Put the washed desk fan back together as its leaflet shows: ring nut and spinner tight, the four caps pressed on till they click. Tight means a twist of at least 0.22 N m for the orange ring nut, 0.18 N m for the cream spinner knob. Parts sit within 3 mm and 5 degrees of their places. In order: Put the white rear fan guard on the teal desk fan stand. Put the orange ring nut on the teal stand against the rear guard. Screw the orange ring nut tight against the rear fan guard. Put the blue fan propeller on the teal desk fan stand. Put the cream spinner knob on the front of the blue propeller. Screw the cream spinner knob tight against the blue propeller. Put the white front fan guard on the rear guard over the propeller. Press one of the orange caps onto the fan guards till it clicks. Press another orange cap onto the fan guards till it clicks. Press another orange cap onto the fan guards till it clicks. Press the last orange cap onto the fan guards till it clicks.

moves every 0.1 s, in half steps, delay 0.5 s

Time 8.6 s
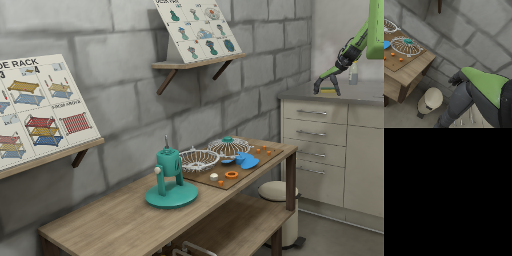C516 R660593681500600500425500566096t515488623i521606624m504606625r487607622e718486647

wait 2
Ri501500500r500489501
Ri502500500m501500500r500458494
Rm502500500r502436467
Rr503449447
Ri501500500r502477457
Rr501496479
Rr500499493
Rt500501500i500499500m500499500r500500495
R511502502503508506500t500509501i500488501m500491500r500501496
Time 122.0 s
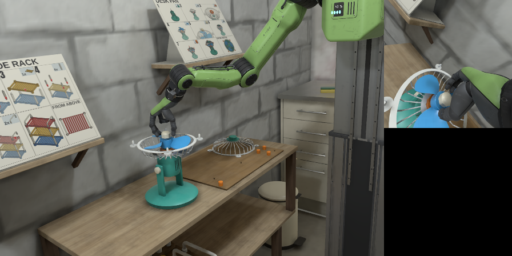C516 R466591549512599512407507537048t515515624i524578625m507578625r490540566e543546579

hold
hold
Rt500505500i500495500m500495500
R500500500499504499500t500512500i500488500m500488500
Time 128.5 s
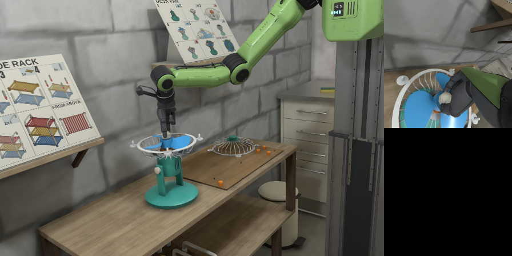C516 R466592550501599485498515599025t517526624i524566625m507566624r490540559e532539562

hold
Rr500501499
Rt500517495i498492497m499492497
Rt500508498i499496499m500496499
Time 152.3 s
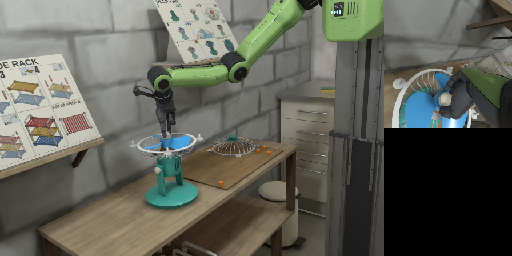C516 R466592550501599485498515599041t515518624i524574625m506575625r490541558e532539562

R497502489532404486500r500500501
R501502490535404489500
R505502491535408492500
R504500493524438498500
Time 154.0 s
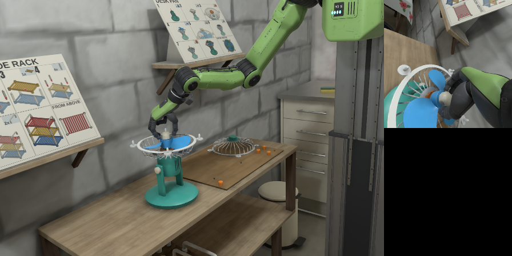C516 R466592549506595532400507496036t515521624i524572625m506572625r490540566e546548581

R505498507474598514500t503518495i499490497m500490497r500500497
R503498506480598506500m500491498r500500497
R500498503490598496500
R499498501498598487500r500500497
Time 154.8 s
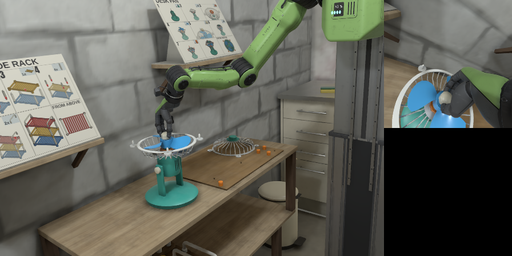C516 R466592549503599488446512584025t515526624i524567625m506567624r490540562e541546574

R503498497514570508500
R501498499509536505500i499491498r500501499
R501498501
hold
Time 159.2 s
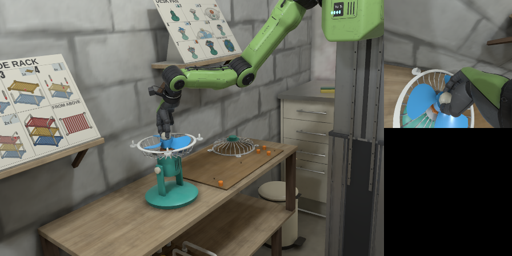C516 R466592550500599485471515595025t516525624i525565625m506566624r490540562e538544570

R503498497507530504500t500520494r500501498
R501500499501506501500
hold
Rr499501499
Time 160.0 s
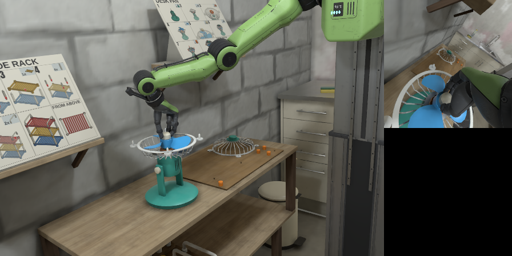C516 R466592550494600496563507577024t515526624i524565626m506566625r490542556e522526550

R500496500493466496500t500497500i500503500m500503500r500499500
R499498501490442496500t499496500i500503500m500504500
R497500503487424499500t499491500i500511500m500509500r500499503
R497502503489412503500m500509500r500499505
R499500501493406510500t500495500r500498506
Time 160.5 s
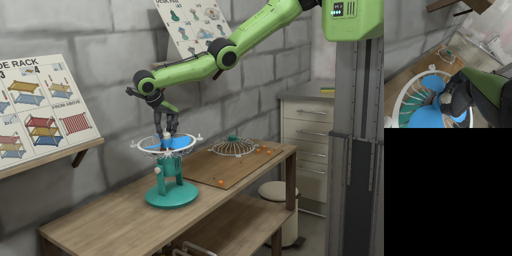C516 R466592550494600496564507577025t515525624i524565626m506566625r490543555e522525549

R501500499498404514500t500499500r500499506
R503500497503400514500r500500505
R500498494510400507500
R497500492520398494500
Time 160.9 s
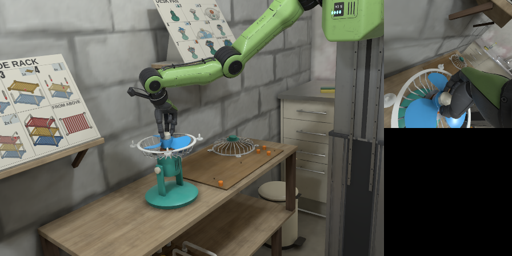C516 R466592549499599488530512595037t515520624i524571626m506572626r490541556e528535557

R494502489528398485500r500500501
R497502489533400485500
R500500489536400487500
R505502491539398493500
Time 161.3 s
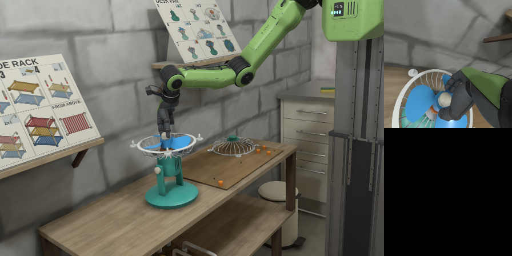C516 R466592550501599486461513591048t515515624i524578626m506578626r490540564e540545572

R505502491532414497500
R504502496520452499500
R501502496506486500500
hold
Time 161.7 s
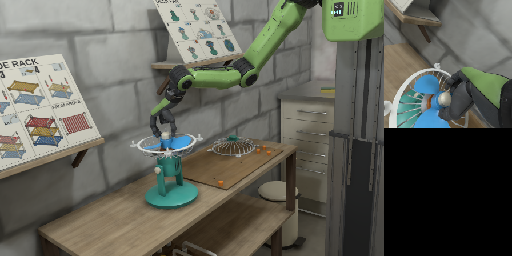C516 R466592549511599505413507549048t515515624i524578626m506578626r490540566e543547579

hold
hold
Rt500503500i499496500m500497500
R500500500499504499500t500511500i499488500m500489500
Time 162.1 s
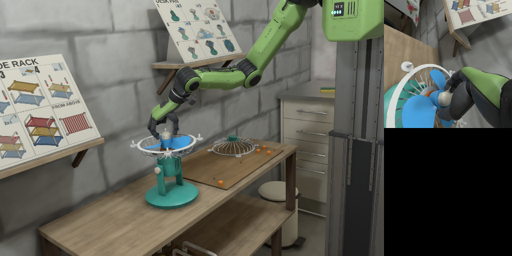C516 R466592549502594535401507488048t515515625i524579626m506579626r490540566e547548582

R499500501493518499500t500512500i500487500m500488500
R497500503483540501500t500512500i500486500m500487500
R497500509473568502500t500511500i500496500m500494500
R499500510465592506500t501505498i499496498m500497498
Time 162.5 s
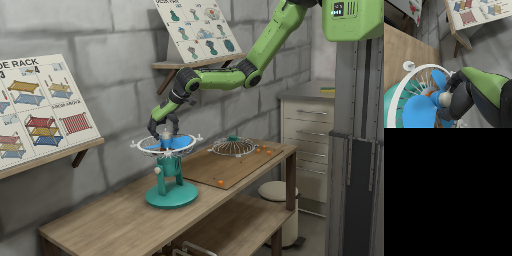C516 R466592549502593536401507486048t515515625i524579626m506579626r490540566e547548582

R502500513464602510500t503516495i498492497m499492496r500500497
R503502511465604514500t504525490i498486495m499487494
R505500510471606514500t503526490i498485495m499486494r500500497
R505500507478606509500t502527490i498484495m500485495r500500497
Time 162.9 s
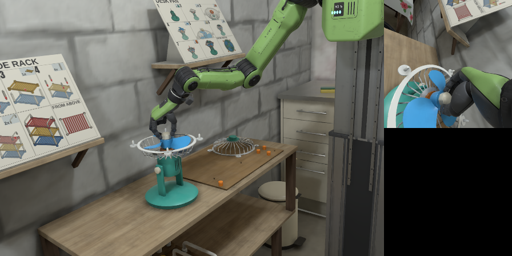C516 R466592548506595529400507500027t514525625i524567626m506568626r490540566e546548581

R504500504489604498500r500500497
R501500501495602487500t501528490m500487496r500500497
R501500499501596484500i497486496r500500497
R503500497505586488500
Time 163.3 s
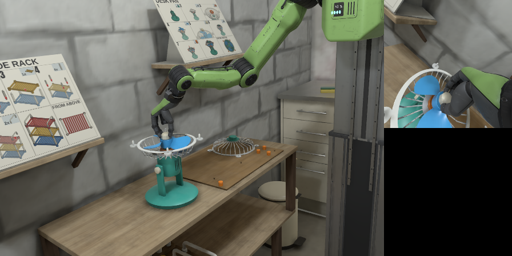C516 R466592549510599501417508556025t515527624i524566626m506567625r490540564e543546577

R503500497508580494500i498487496r500501498
R504498496511582502500
R503500494513578507500
R504500496510552507500r500501499
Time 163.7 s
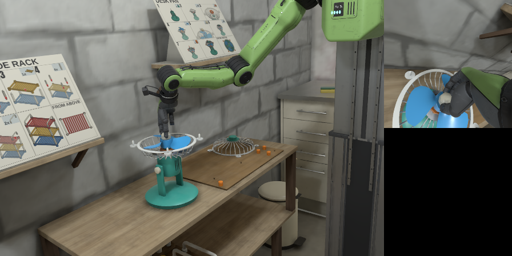C516 R466592550500599484488515598024t516525624i524564625m506565624r490540560e535542566

hold
R503500497500504500500t506529490r500501499
hold
hold
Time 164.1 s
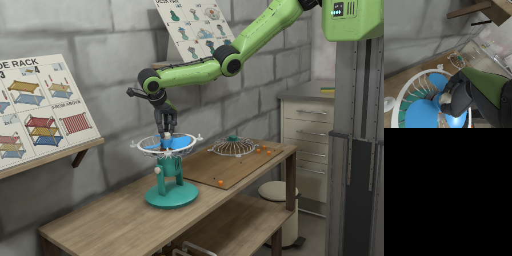C516 R466592550498599489542510590024t515526624i524564626m507566624r490541558e525530553

R503500497501502501500t505524493i497490497m499489497r500501499
R503498497500500500500t502509498i499496499m500496499r500501500
R501498499496482499500t500499500i500501500m500501500r500499500
R500498500491458497500t500498500i500502500m500502500r500499501
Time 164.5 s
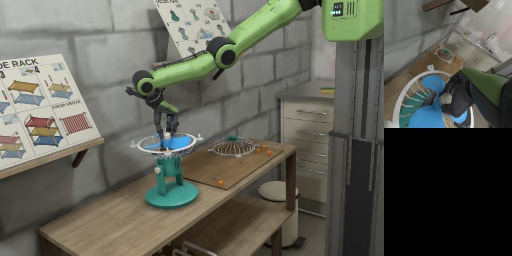C516 R466592550493600497567507574024t512526624i525563625m507567625r490542557e521524549

R500498500487432496500t499497500i500503500m500503500
R499500501484414496500t499496500i500503500m500504500
R497500503489408503500t500490500i500512499m500510500r500499504
R497500500492408512500t501492500i499513499m499508500r500499505
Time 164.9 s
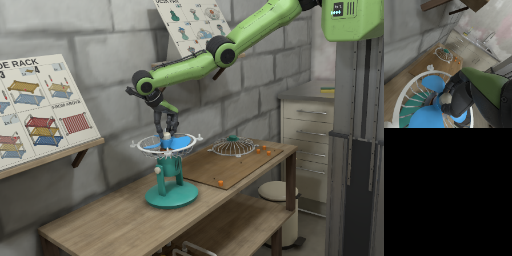C516 R466592550493600497568507573024t513526624i525564626m507567625r490543556e521523548

R501502499496406516500t502495500i499509499r500499506
R503500497502404515500i499502500r500499505
R501500496503430511500r500499504
R498500496503470506500
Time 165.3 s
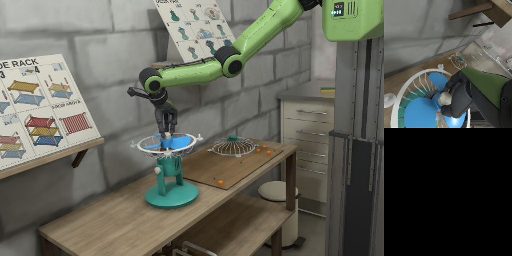C516 R466592549499599489538511592031t513523624i525568626m507570625r490542557e528534557

hold
hold
R500500497
hold
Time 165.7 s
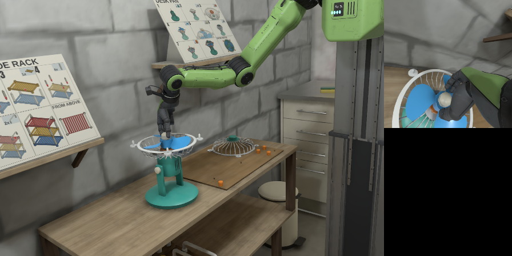C516 R466592550501599486461514591049t514515624i524579625m506578625r490541563e540545572

Rt500506500i500494500m500494500
R503500500500500500500t500512500i500488500m500488500
R500502500499512499500t500512500i500488500m500488500
R500502503497550492500t500511500i500487500m500488500
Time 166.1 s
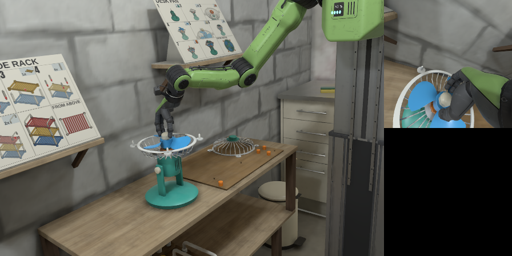C516 R466592549500599487449512585049t515515624i524579625m506578625r490540566e542546575

R499500501497574489500t500508500i500499500m500499500
R500500497498550493500t503511497i499496498m500496498r500500499
R501502499500518497500t506522493i498492497m499490495r500500497
Rt506526490i497486496m499484493
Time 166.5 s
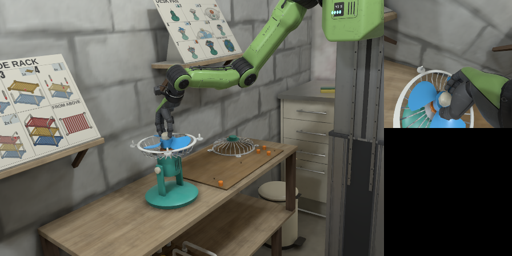C516 R466592549500599487449512585038t515520625i524573626m506573625r490540566e542546575

Rt506525491r500500497
R503500500500506497500t506527491i497486496m499483494r500500497
R501500499500526494500t506527490
R500500497501546493500r500500497
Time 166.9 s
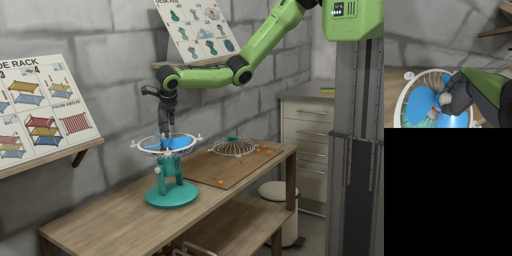C516 R466592549500599484484516597027t513526625i525567626m506569626r490540565e536543567

R501500499504554490500
R501500499504548490500t508528490i498487496r500501497
R503500497503530494500
Rt511528490
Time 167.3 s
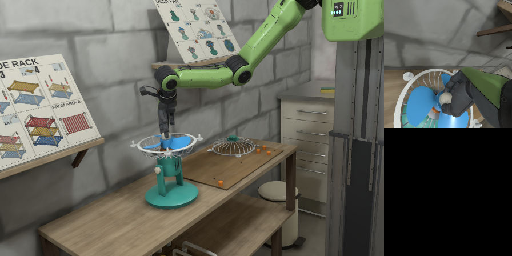C516 R466592549500599484487516598024t513527624i524565625m506567625r490540562e535542566

Rm500482492r500501499
hold
R503500497501506499500
R500500500501520499500t512528490r500501499
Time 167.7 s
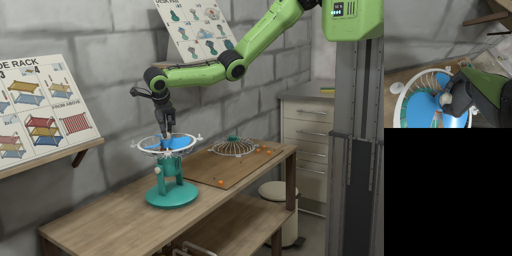C516 R465592550501599485517514598024t510527624i524564625m506568626r490540559e529536558

R499500501504532498500
R500500500506536500500
R500500500504534501500t514528490m498482492
R500500500504520501500
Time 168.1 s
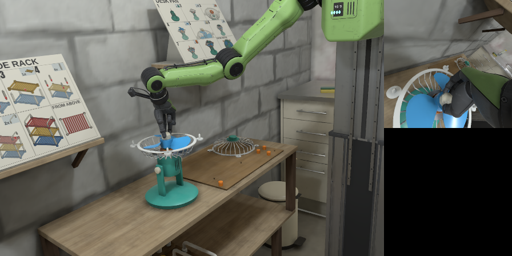C516 R465592550501599486525513596024t511527624i524564625m507568626r490542557e528535557

R501500499501508501500t517528490m497481492
hold
Rt518529490
Rt513519495i498493498m500487495
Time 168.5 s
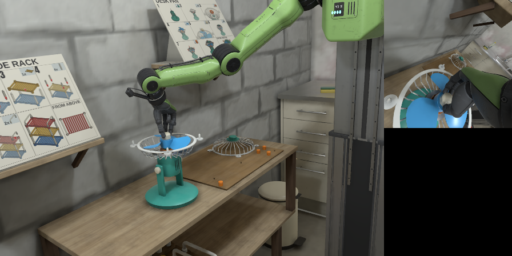C516 R465592550499599488542511590023t509527624i524563625m508568626r490543556e525530553

Rt503505499i499498499m501497499
Rt499499500i500501500m501501500
Rt500498500i500502500m500502500
R500498500t500497500i500504500m500503500
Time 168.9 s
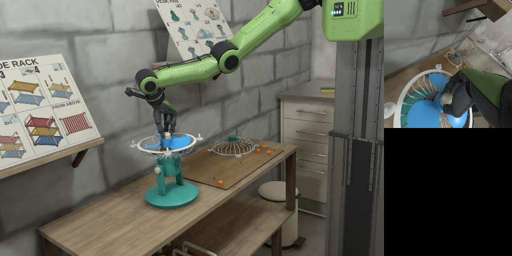C516 R465592550497599490549510587023t509527624i524563625m506569626r490543556e524529552

Rt502495500i500507500m500505500r500500501
Rt504489500i500514500m500510499r500499505
Rt505492500i499512500m500506499r500497506
Rt504495500i499507500r500498507
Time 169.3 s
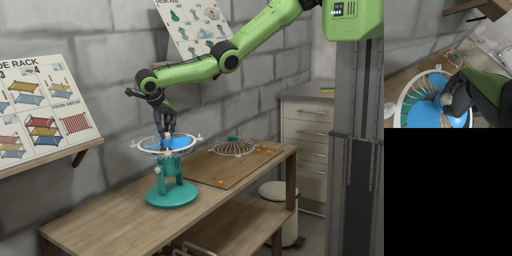C516 R465592550497599490549510587027t508525624i525564625m507570626r490543556e524529552

Rt503499500r500499505
R500496500499502499500r500500504
R499486499498504496500
R497474500498510493500
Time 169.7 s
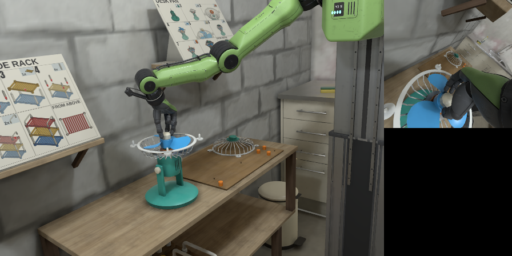C516 R465592550497599490550510586039t510520624i525572625m507576626r490542557e523528552

R497464503500520489500
R496464519503526491500
R489482556510522507500
R484506594521514522500
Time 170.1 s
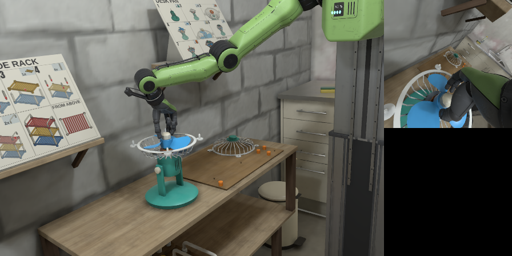C516 R465592550498599490551509586049t514515624i524579625m507579625r490540565e523528552

R487516614527508530500
R499516619531502531500
R514514614532498533500
R528516605532492530500
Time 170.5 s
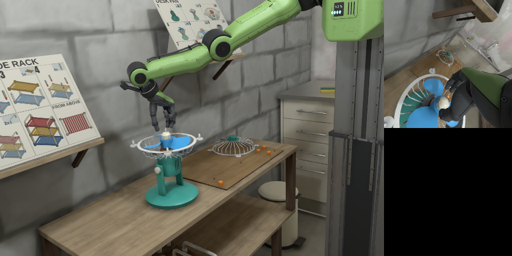C516 R464585553502600491563506578049t515515624i524579625m507579625r490540566e518518549

R543526595529482522500
R547542587524470512500
R534558575516456501500
R516568562507448493500
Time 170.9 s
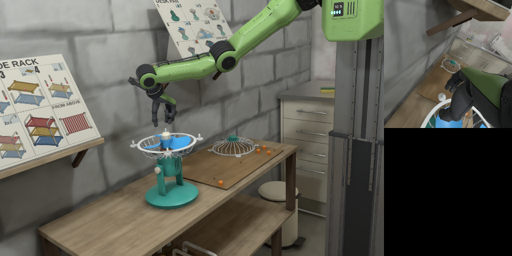C516 R462588578481597512565504576049t515515624i524579625m507579625r490540566e523529565

R506570549504446487500
R503566541502444486500
R506562535501442487500
R510556534501446490500
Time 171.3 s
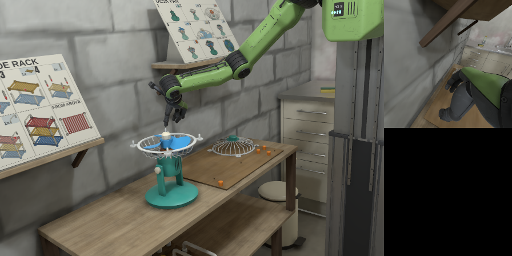C516 R469595598464590525551497586049t515515624i524579625m507579625r490540566e539540587

R510542528501456493500
R508528518500470494500
R505514507500484497500
hold
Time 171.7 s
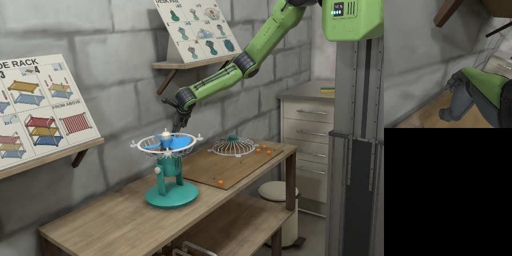C516 R471609608465593513512491599049t515515624i524579625m507579625r490540566e548542599

R499500499500500500500
hold
hold
B500500498
